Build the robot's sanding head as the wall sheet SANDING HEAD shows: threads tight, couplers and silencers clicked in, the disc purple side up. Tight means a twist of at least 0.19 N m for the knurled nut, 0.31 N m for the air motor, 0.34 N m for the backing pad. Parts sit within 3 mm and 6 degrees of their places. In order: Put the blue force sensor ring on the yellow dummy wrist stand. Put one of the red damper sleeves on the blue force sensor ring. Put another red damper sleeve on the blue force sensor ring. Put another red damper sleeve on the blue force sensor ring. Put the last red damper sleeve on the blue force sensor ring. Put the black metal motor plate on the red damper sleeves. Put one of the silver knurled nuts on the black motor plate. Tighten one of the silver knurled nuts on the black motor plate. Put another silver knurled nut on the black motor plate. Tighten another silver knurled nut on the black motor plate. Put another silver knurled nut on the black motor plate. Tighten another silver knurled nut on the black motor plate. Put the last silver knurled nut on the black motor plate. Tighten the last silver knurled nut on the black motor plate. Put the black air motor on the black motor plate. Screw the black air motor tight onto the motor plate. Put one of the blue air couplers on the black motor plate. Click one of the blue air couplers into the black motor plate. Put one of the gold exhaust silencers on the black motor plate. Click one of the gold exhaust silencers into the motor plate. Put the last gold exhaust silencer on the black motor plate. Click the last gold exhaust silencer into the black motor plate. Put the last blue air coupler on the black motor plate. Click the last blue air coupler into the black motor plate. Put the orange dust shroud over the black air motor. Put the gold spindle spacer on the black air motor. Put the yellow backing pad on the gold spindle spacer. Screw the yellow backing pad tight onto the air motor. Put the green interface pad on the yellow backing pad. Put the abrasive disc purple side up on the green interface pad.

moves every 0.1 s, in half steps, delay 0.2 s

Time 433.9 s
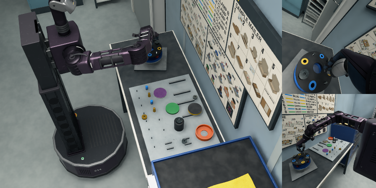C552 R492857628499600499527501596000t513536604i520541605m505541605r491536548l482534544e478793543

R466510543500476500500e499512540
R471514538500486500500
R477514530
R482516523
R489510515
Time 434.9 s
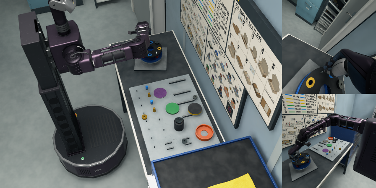C552 R483862641499600499510501600000t513536604i520541605m505541605r491536548l482534544e477797555

R507488487500508500500t501506499i499497499m499497499
R516480473500516498500t501507498
R525476462502522498500
R534480453502528500500t501504498i500500499m500500499r500500501l500500501
R539490445500534500500t500499500i500503500m501504500r500499504
R541496443498536500500t500492500i501510500m501510500r500499503l501499505
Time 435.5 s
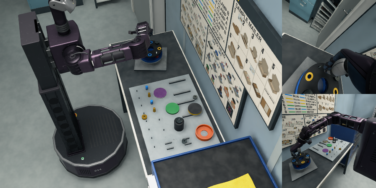C552 R487858635500600500522500598000t512536604i520541605m505541605r491536548l482534544e478793547

R543498443498536500500t500495500i501507500m500506500r500499505l500499503
R543500441500534500500t500491500i500511500m500509500
R541500441500534500500t500495500i500506500m500504500r500499503l500500501
R543498441500536500500t500492500i500508500m500507500
R543498443498536500500l501500501
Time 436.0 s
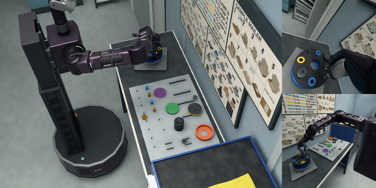C552 R498857620499600500550500586012t512527604i520551606m505552605r491534554l481533548e477791535

R543498443498534500500t500494500i500506500m500506500l500500501
R543500443498534500500t500495500i500505500m500505500l500500501
R543500441500536498500t500495500i500505500m500505500
R541500441500536498500t501495500i500505500m500505500e490498471
R541500441500536500500t501495500i500505500m500505500
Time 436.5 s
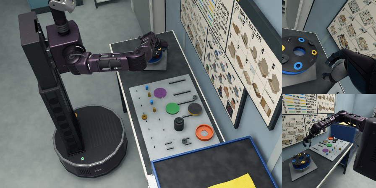C552 R509857604499600500575501567029t512519604i520560606m505560605r491533555l482533549e476792526

R543500441498534500500i500503500
R547504436498534500500t500498500
R550510432500534500500
R550512432500536500500
R552514432498536500500
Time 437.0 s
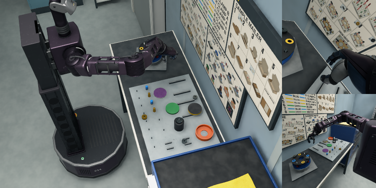C552 R521858588499600500591501541040t513514604i520565606m505566605r491533555l482533550e474793519

R552516432498534498500
R552516430500534498500
R552516428500536500500
R552514428498536500500
R552514430498536498500e502510502
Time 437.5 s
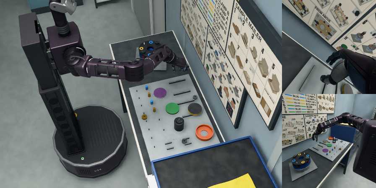C552 R535862570499600501599501511040t513513604i520565606m505566605r491533555l482533550e473797515

R550516430500534498500e504512504
R547520436500534498500
R543528439498532500500
R532540452498522500500
R521548466
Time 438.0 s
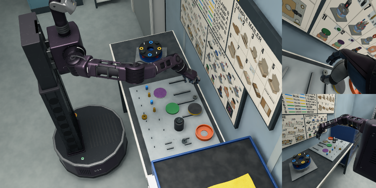C552 R548867552499600501598501480040t513513604i520565606m505566605r491533555l482533550e475801517

R510548479
R505542488
R500532494
R500520496
hold
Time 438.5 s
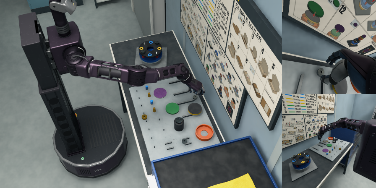C552 R552879544499600500596501473040t513513604i520565606m505566605r491533555l482533550e475809519

hold
R498498502
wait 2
R498500502
R498504502
R498510502
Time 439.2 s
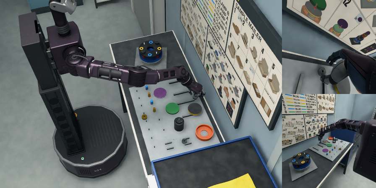C552 R552881544499600500596501473040t513513604i520565606m505566605r491533555l482533550e475810520

R498516504
R498518504
R496518502
R496514502
R498512500
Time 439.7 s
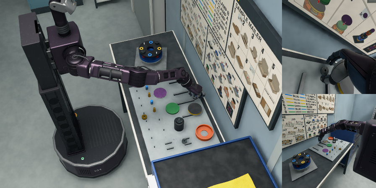C552 R552885544499600500596501473040t513513604i520565606m505566605r491533555l482533550e476812521

R498508500
R498504502
R498500502
hold
hold
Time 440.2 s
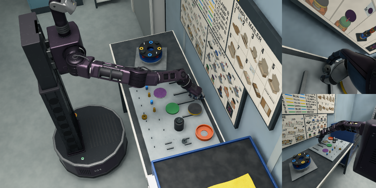C552 R552887544499600500596501473040t513513604i520565606m505566605r491533555l482533550e476813521

Rt500505500i500494500m500496500l501499501
hold
Rt500505500i500494500m500496500
Rt500504500i500494500m500496500
Rt500503500i500494500m500496500
Rt500503500i500494499m500496500
Rt500504500i500494499m500496500
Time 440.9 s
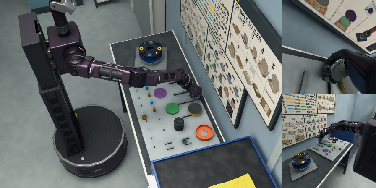C552 R552887544499600500596501473026t513519604i520557606m505560605r491533556l482532550e476814522

Rt500501500i500499500m500496500
Rt500499500m500496500
Rm500496500
Rt500502500i499499500m500501500
Rt500507499i499496499m500499499r500501499l500500499
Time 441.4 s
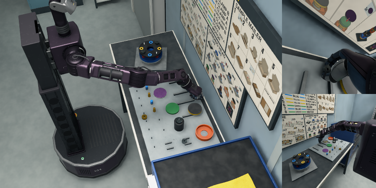C552 R552887544499600500596501473022t513520605i520554606m505554605r491533556l482532550e476813522

Rt500509498i499495499m500498499r500500498l500500498
Rm500497499r500500497
Rt501508498i499495498m500496499l501500498
R500496502r500500498l501500498
R500494504r500500498
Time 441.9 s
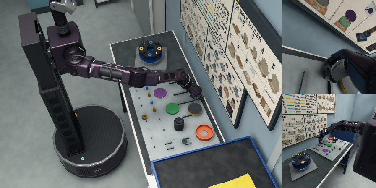C552 R552887544499600500596501473019t513522604i520553606m505554605r491533553l482533548e476814522

R500492504r500500498l500500498
R498490504r500500498l500500498
R498490504r500500498
R498490502
R498490502r500501499l500501499
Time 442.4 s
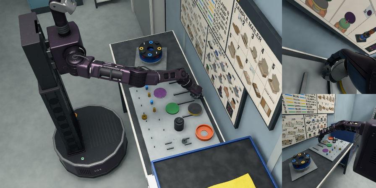C552 R553886545499600500596501473019t513522604i520553605m505554605r492533550l482533545e476813522

R498490502
R498490502
R498492502
R498492502i500495499r500501499l500501499
hold
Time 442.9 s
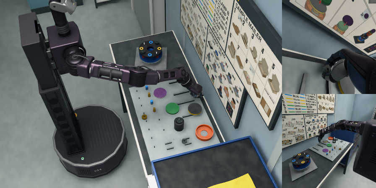C552 R553884545499600500596501473019t513522604i520553605m505554605r492534549l482534544e476812521

hold
hold
R498492502
R496484504
R493470507
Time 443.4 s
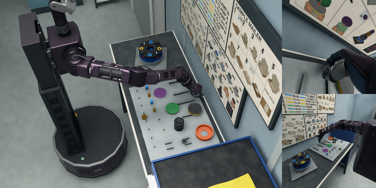C552 R553883545499600500596501473019t513522604i521552605m505554605r492535548l482535544e476811521

R491458511
R487452517500498500500
R482454523500494500500
R475462530500488500500
R469470540500482500500
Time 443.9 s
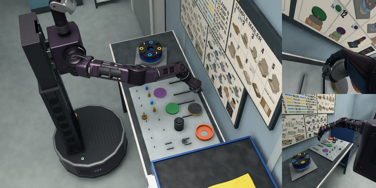C552 R551875548500600500597500474019t513522604i521552605m505554605r492535548l482535544e475806519

R464478547500478500500
R462480549500476500500
R460480551500476500500e496476496
R460480551500476500500
R462482551500476502500
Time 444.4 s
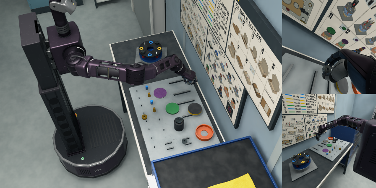C552 R542868559500600500600500493019t513522604i521552605m505554605r492535548l482535544e474800516

R462482551500476502500t501509498r500501499
R462482551500476500500
R460482551500476500500
R460482549502476500500
R462482549502476500500
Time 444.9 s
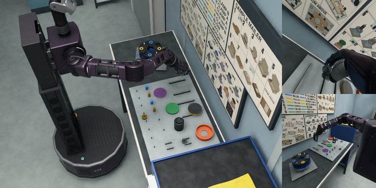C552 R533864572500600500599500514019t513522604i521552605m505554605r492536547l482535543e474796516

R462482549500476500500
R462482549500476500500
R462482549500476500500
R460482549500476502500
R460484551500476500500
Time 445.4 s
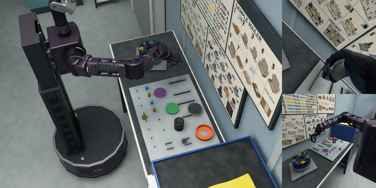C552 R524860585500600500594500535019t513522604i521552605m505554605r492536547l482535543e474793518

R460488553500474500500
R460492553500472500500
R460496553500468500500e504490524
R462498551500468500500
R462498551498468500500
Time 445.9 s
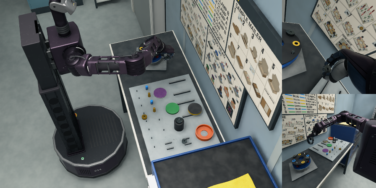C552 R514857598500600500583500556019t513522604i521552605m505554605r492536547l482535543e475791523

R462498551500468498500
R460498551500466498500
R460498551500466498500
R460498551500466500500
R460500553500468500500
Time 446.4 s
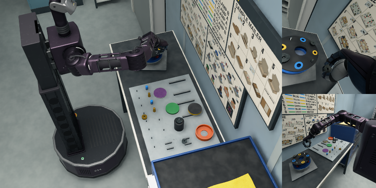C552 R506857609501600499565500576019t513522604i521552605m505554605r492536547l482535543e476791529

R458500553500468500500
R458500553500468498500
R460500551500468498500
R460500551500468500500
R460498553498466500500
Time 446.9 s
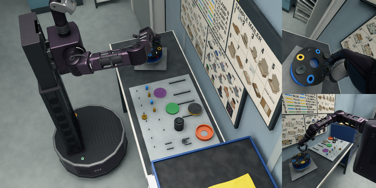C552 R495858624502600499538500592019t513522604i521552605m505554605r492536547l482535543e477791540

R460502553500468498500
R462506551500470498500e498510544
R468510544500478500500
R473514536500488500500
R478516528500496500500
